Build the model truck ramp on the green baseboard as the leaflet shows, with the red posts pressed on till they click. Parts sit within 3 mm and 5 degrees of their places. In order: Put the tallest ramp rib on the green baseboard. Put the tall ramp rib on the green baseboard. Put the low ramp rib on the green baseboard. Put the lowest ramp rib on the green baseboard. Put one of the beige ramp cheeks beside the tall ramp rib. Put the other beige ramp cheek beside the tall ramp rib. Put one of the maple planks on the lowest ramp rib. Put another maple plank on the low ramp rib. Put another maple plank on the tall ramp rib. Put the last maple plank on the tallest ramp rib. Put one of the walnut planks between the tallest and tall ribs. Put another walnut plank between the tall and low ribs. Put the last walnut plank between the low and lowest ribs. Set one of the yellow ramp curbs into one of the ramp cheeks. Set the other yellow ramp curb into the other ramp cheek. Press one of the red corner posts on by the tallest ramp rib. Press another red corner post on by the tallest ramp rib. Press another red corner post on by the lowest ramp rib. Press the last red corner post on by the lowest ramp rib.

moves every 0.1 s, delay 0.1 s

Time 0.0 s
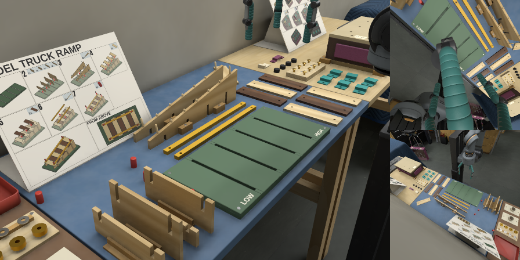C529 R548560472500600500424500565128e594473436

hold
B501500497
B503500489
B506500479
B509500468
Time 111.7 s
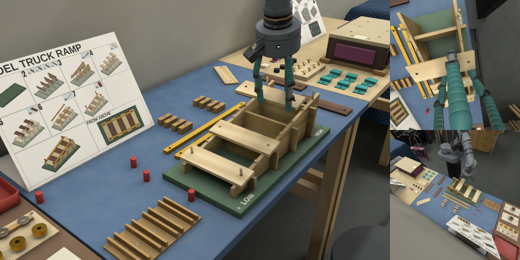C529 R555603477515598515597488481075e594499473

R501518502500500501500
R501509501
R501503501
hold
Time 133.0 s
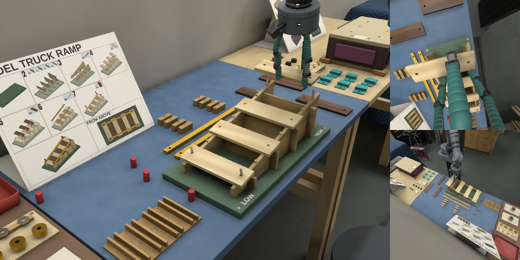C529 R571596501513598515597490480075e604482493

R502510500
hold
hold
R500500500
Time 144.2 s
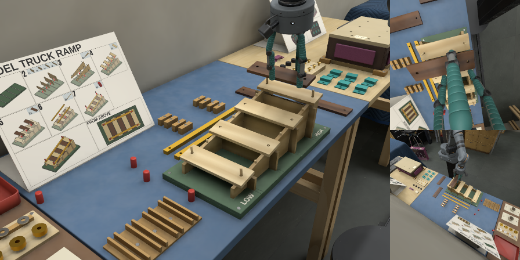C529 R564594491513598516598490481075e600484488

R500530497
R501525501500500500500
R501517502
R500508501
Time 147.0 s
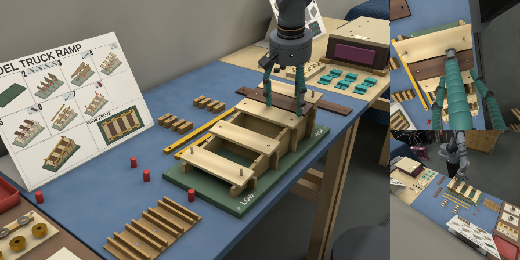C529 R565609488513598516598490481087e594489485

R506460505
R516467515499500501500
R526485527497501501500
R533503535497501502500
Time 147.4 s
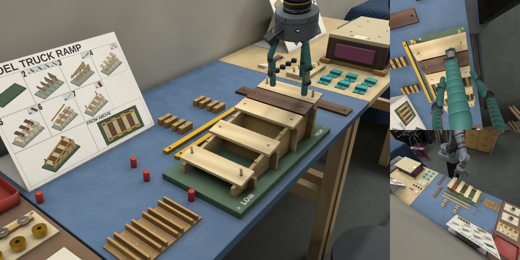C529 R569594492511598515598492482087e606480491

R535513537497500502500
R534514533497500502500
R525510525
R516506517499500500500
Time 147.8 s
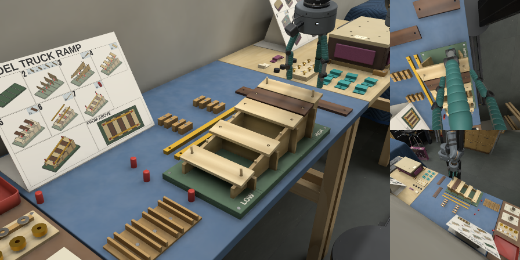C529 R582598506507599510598495482087e613477499

R512505512499500500500
R512505512e503500503
R511505512499501500500e503501497
R512505512499501501500e505502494
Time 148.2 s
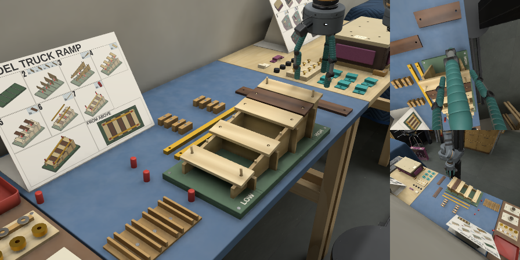C529 R588601512506599508598495482087e615476503

R517507516500500501500e507503497
R522508522499500501500e509504503
R524509526499500502500e510505510
R529511530499500502500
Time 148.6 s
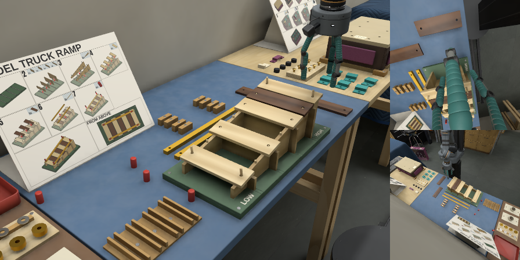C529 R596604519505600505598496481087e618478503

R532515533498500502500
R531520532498500502500
R527524529498500501500
R519528521e505523530
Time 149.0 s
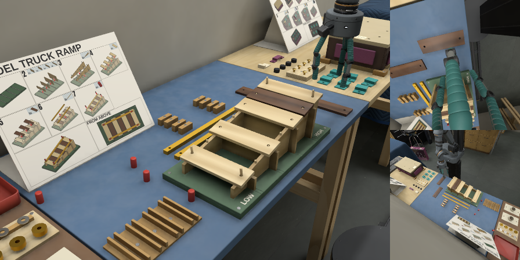C529 R609611533500600501598500481087e622481515

R512531514e503527522
R507532506
R503531504501500500500
R500525503
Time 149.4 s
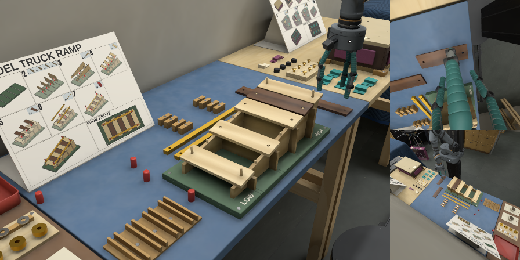C529 R616625539500600499598500481087e622492528

R500517501
R500508499
Re511505481
Re512502480
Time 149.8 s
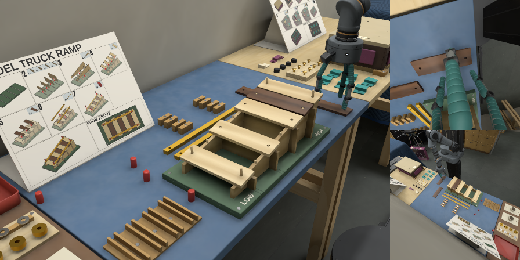C529 R616633539500600500598500481087e619499535

Re512503481
hold
hold
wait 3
R500507500
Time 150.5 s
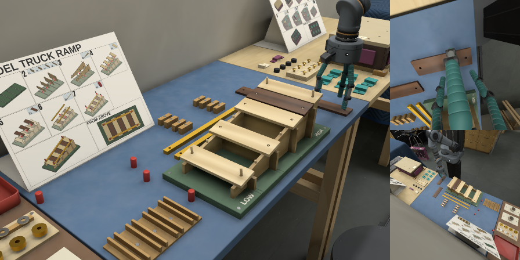C529 R616633540500600500598500481087e619499535

R500513501e499513505
R500514501e500513502
R500511500500501500500e501511500
R500506500
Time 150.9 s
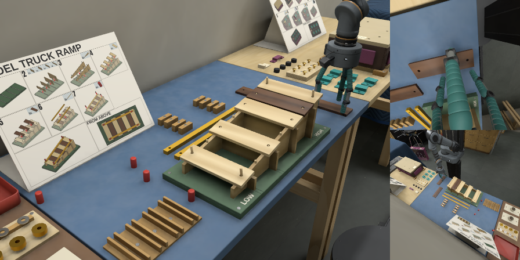C529 R616637540500600500598500481087e618503536

hold
R500500500
hold
hold
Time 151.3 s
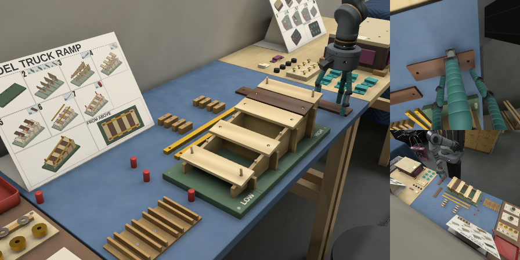C529 R616639540500600500598500480087e618505536

hold
R500500500500500500460
R500500500500500500460
R500500500500500500460
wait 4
R500500500500500500460
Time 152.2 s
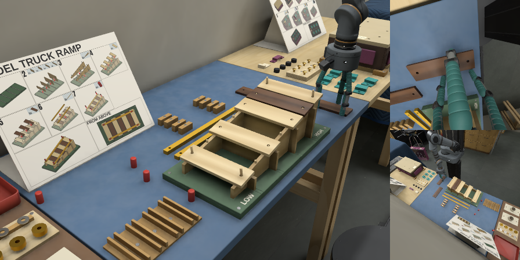C529 R616639540500600500598500480077e618505536

R500500500500500500460
R500500500500500500490
R500500500500500500490
R500500500500500500490
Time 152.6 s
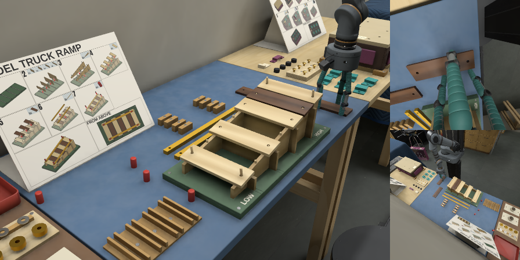C529 R616639540500600500598500480075e618505536

R500495500
R500486500
R500482500
R501485500
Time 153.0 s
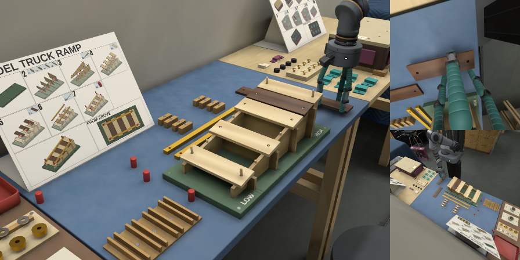C529 R616634540500600500598500480075e619500534

R500491500
R500496500
hold
hold
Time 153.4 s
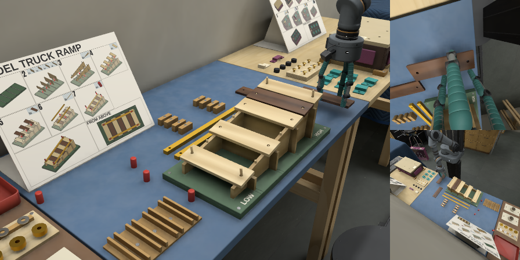C529 R616631540500600500598500480075e620498533

R500491500
R500482500
R501480501
R501479500
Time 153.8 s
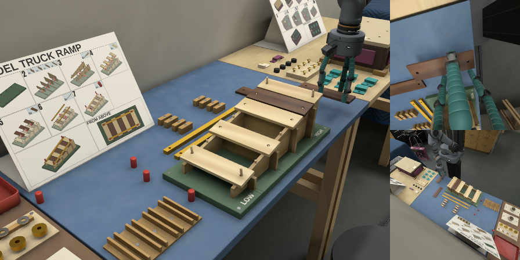C529 R616626540500600500598500480075e620494532

R499469499e513475473
R499456498e524470454
R499449497e529474446
R499449497e527481449
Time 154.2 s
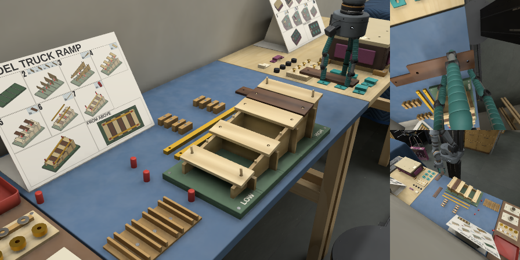C529 R616607539499600500598501480075e629480514

R491455490500500499500e520487455
R481464481e513492462
R472479471501499498500
R467495464502499498500
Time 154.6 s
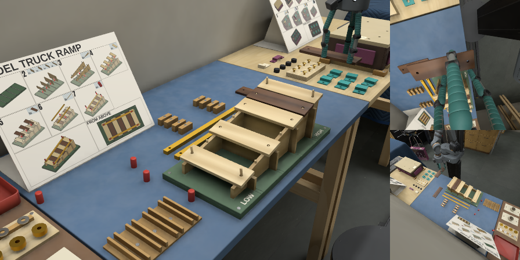C529 R608591532501600501598499481075e635476497

R465504462502500498500
R464506462502500499500
R464507462502499499500
R465507462
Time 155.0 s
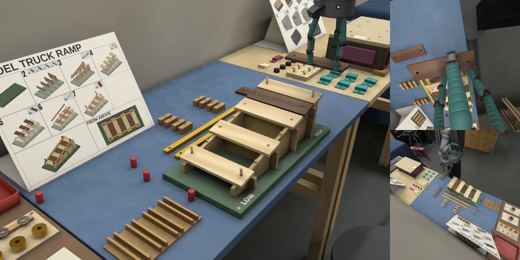C529 R593593516506600506598496481075e627479491

R464507461501500500500
R464507462502500499500
R464507462502500499500
R463508461501499500500
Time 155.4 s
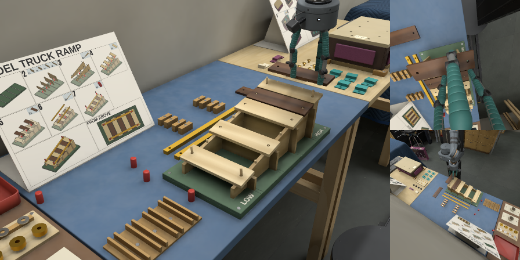C529 R579596501508599509598494481075e619482486

R464507462501499500500
R465507462501500499500
R464507462501500499500
R463508462502499499500
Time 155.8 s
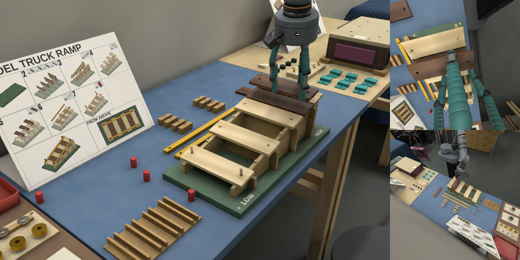C529 R561600482511599512598491481075e602493476

R464509463502500499500
R466511464501500499500
R473518473501499500500
R482525483
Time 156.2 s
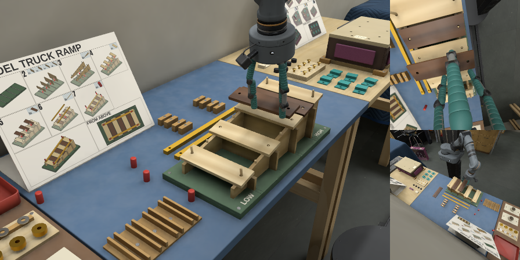C529 R547605468514598516598489481075e589506468

R491524492
R497519499499500501500
R500511501
hold
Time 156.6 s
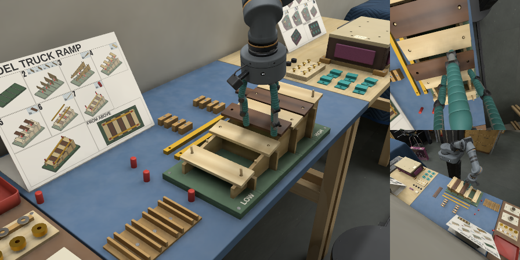C529 R545614466513598516598490481075e586512466

hold
hold
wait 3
R501501501
R502503501
